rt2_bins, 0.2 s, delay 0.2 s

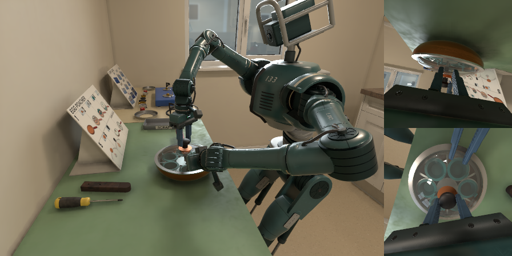R 438 47 119, 0 1 -100, 73 68 0, 37. L 413 143 82, 17 -83 -52, 98 21 0, 22. Base. Camera 522 859 514, -13 -91 -38, -99 14 0

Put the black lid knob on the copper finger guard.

0 127 128 128 128 127 49 255 128 128 128 128 128 128 204 128 128 128
